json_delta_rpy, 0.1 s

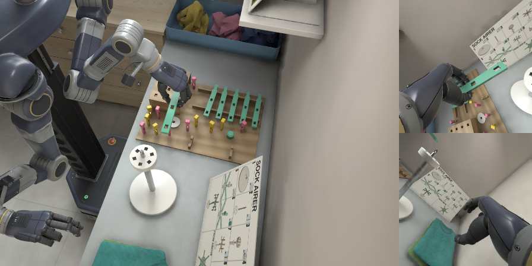R 255 -476 1046, 59 -2 -81, 79 21 57, 70, tips 15 4 125, 24 89 126, 6 89 125, -10 40 66, -21 39 60. L 433 -54 1155, 1 0 -100, -100 -4 -1, 16, tips 15 -31 124, 24 -62 125, 6 -62 125, -10 -43 56, -22 -42 51. Base. Camera 623 -575 1893, -10 50 -86, 97 25 3

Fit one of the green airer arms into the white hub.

{"right": {"grip": 0.74}, "left": {"position": {"x": -1.1, "y": -22.1, "z": 1.4}, "rotation": {"roll": 0.2, "pitch": 0.0, "yaw": 0.2}, "grip": 0.02}}
